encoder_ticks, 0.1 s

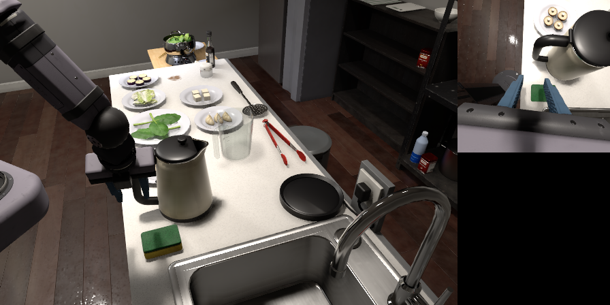R joints 66 14 133 32 46 -129, 265 -200 161, 30 27 -91, 63 -78 -3, 50. Torso joints 960. Camera -159 -691 714, 71 39 -59, 46 -89 -3
2796,2208,3557,2414,2572,576,50,960

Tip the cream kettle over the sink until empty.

2746,2237,3570,2458,2523,574,50,960
